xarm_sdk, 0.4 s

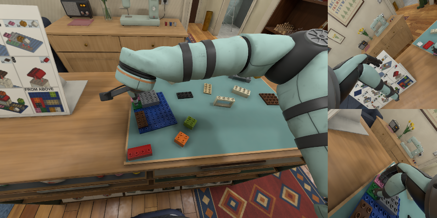R 554 33 39, 1 0 -100, 98 20 1, 26, tips 13 20 105, 18 58 105, 3 58 104. L 502 278 332, 0 0 -100, -100 0 0, 81, tips 13 10 103, 18 -89 104, 3 -90 105. Base. Head -9 32. Camera 249 -12 346, 63 -13 -77, -14 -99 5
right.set_servo_cartesian([554.5, 33.0, 39.4, 179.2, 0.0, 101.6])
right.set_gripper_position(273)
right.move_thumb(12.9, 19.6, 104.7)
right.move_index(17.6, 58.2, 104.9)
right.move_middle(3.1, 58.0, 104.4)
left.set_servo_cartesian([502.1, 277.7, 332.5, 179.9, -0.1, -90.0])
left.set_gripper_position(850)
left.move_thumb(12.7, 10.3, 103.3)
left.move_index(17.8, -89.0, 104.3)
left.move_middle(3.5, -89.5, 105.3)
base.move(0.0, 0.0, 0.0)
head.move(-8.5, 31.6)

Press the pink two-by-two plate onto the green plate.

right.set_servo_cartesian([555.2, 32.2, 38.1, 180.1, 0.0, 101.5])
right.set_gripper_position(313)
right.move_thumb(13.1, 19.4, 104.7)
right.move_index(18.6, 61.3, 106.1)
right.move_middle(4.1, 62.1, 107.5)
left.set_servo_cartesian([503.4, 277.5, 332.2, 179.9, -0.1, -90.0])
base.move(0.0, 0.1, 0.0)
